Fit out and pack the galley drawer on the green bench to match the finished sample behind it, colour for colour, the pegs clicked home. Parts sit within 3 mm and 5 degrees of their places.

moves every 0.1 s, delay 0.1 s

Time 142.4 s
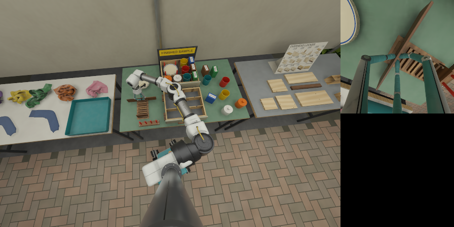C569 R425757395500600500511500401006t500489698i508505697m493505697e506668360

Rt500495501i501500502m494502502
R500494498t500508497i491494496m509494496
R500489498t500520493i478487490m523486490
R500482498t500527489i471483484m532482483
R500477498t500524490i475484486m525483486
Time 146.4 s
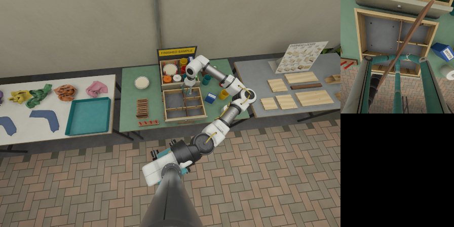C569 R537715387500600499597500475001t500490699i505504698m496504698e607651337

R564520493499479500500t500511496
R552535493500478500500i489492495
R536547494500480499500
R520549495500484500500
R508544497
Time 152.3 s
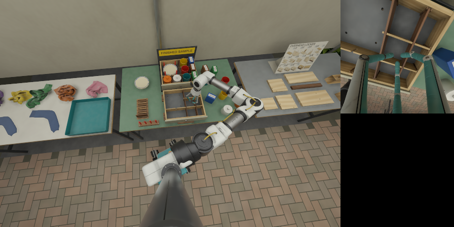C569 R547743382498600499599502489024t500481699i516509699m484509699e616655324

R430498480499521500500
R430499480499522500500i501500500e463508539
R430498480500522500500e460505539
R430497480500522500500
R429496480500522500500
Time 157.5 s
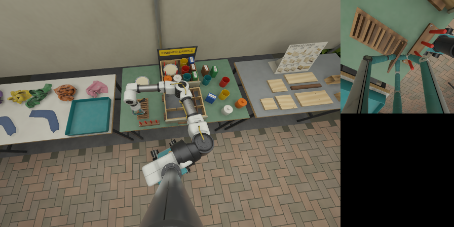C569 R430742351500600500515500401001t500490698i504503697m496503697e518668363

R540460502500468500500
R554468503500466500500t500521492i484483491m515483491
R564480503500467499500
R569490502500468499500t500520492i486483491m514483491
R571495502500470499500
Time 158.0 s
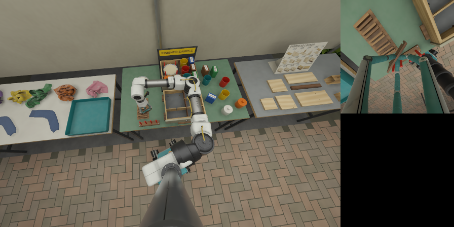C569 R448729352499600500555501417001t500490698i504503697m496503697e534661367

R571498502500470499500t500520492i488484492m512484492
R571498502499471499500
R570499502499471499500
R570499503499471499500e575495479
R570499504500470500500e575493473
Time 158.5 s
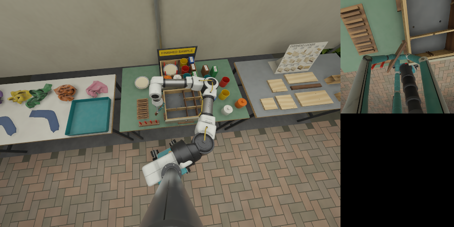C569 R477729353499600500584500446001t500489698i504503697m496503697e562660363

R570500505500471500500
R569501505500473500500i489484493m511484493
R565506504500473499500
R559513503500471499500
R546519502500472499500
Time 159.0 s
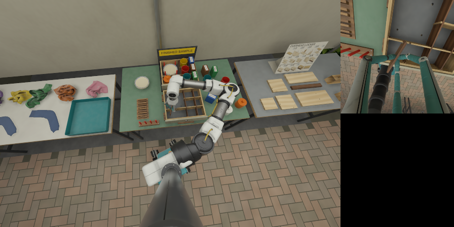C569 R504730356499600500598501483001t500489698i504502697m496502697e590657351

R529523500500476499500i490484493m510484493
R514519499500483499500
R504512499m509484494
hold
Ri491484493
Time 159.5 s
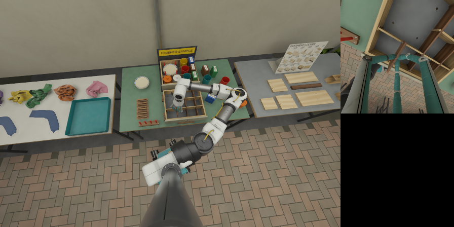C569 R514737356500600499600500510001t500489698i504502697m495502697e601659342

Rm508484494
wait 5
R499499499
hold
hold
R500503498500500501500
R502507498500499502500
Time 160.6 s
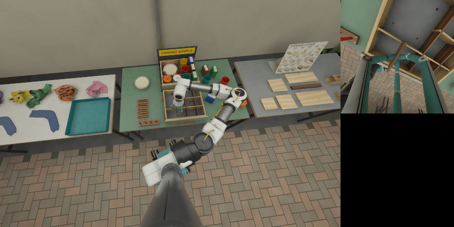C569 R514738356500600499599500510001t500489698i504502697m495502697e601659343

R502511498
R501512498
R500514498
R499515499
R499515498
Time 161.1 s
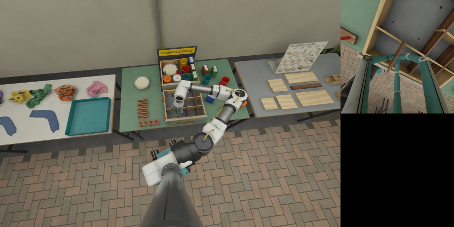C569 R514742356498600499599502511001t500489698i505502697m495502697e602660341

R499513498
R499509499500500500500
hold
hold
hold
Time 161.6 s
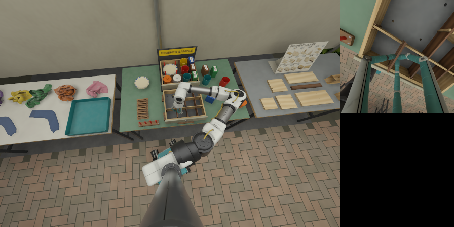C569 R514747356498600499599502511001t500489698i505502697m495502697e601662342

R499498498
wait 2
R500499499500501500500
R500499499499502500500
R500502499
R499505499
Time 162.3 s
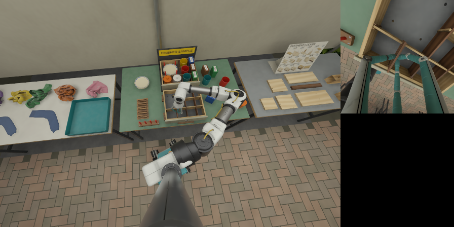C569 R514747356498600499599502510001t500489698i505502697m495502697e601662342

R499510499
R499513499t500521491i491485494m507484494
R499516499
R499516500
R500513499t500523491i490484493m508483494e499499500
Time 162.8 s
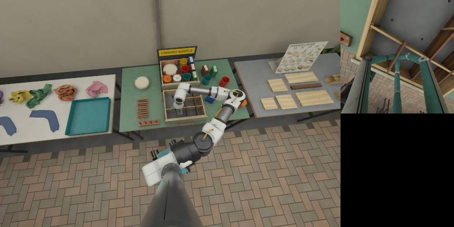C569 R514751356498600498600502509001t500489698i505502697m495502697e601663342

R500509499e501499499
hold
hold
hold
Rt500518493i492489495m507490495
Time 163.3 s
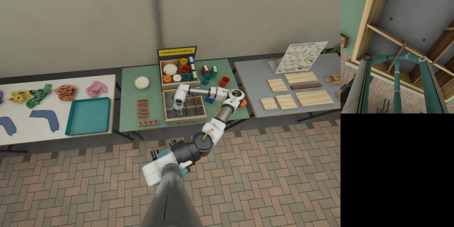C569 R514755356498600498600502509001t500489698i505502697m495502697e600663342

R500498498t500506498i498496499m502496499
R500497498t500499500i501500500m499500500
R500494498t500499500i501500500m499500500
R499481498500501500500t500499500i502501500m498501500
R496468497501503499500t500501500i500499500m500499500
R485456493501508499500t500498500i503501500m497501500
R471454487501514499500t500493500i509505501m490505501
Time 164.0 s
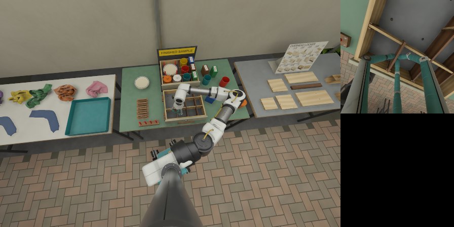C569 R514751356498600498600502508006t500486699i506503698m494504698e601662342

R453462479500517499500i511506501m488506501
R441474474500517499500t500497501i509504501m491503501e449500536
R434485471500516499500i503502501m497501501
R432491471500516499500m501500500
R432495471500515500500m501500500
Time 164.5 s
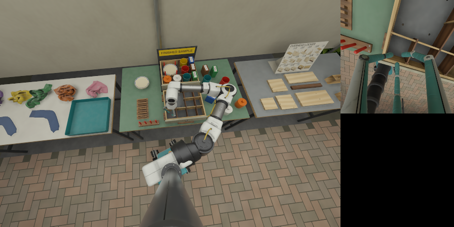C569 R497737349499600499599501488029t500480700i518511699m481510699e585661353

R433498473501514500500m501500500
R437503474501514500500
R443507476501514500500
R457513480500514500500e453510507
R472517486500512500500
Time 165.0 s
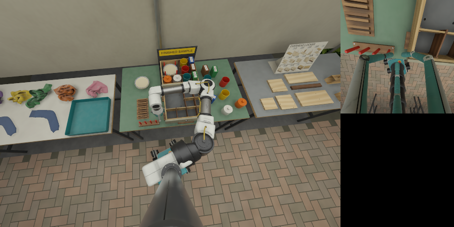C569 R472737339500600500595500468027t500480700i518510700m483510699e556665364

R486514492501509501500
hold
R498502498
R499500499500500500500
hold
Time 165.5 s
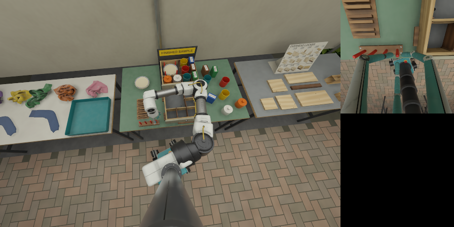C569 R465742336500600500590500457027t500480700i518510700m483510699e548668365

hold
hold
R500506498
R499512497
R499517497
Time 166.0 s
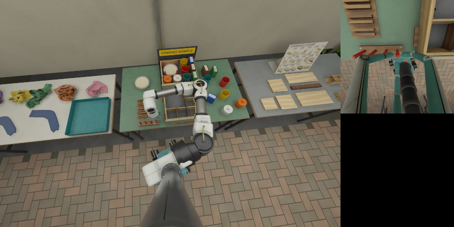C569 R465743336500600500590500457027t500480700i518510700m483510699e548668365

R499517497t500504500i497498500m502499500
R500513498t500509500i492496500m507496500
R500509498t500506500i491495500m509495500
Rt500506500i495497500m504498500
Rt500502500
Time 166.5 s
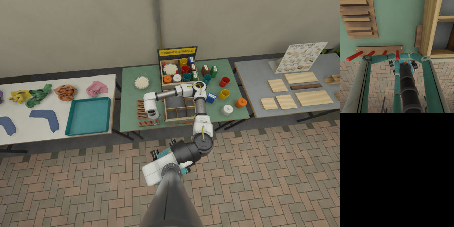C569 R465749335500600500590500457012t500488700i511506700m489506699e547671365

Rt500507498i492496497m507496497
Rt500511495i485491493m515491493
Rt500512495i484491493m516491493
R500498499i484491493
R500494499
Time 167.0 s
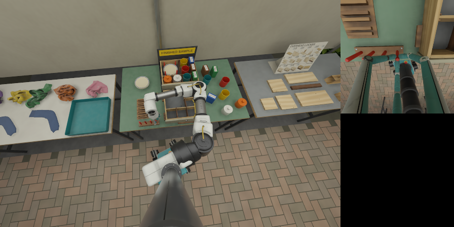C569 R465749335500600500590500457008t500491699i509506699m491506699e547671365

R500488499t500511496i484490493m516491493
R500482499t500512496m517491493
R500477498i483490492
R500472498i482490492
R500470498t500513495m518490492
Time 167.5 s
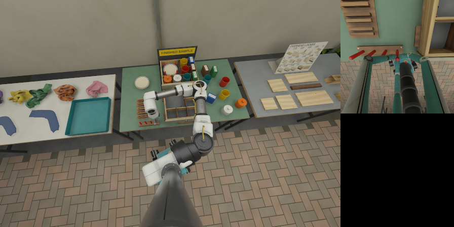C569 R465745336500600500590500457007t500491699i509505699m491506699e548669365

R499477498
R499487498
hold
hold
hold
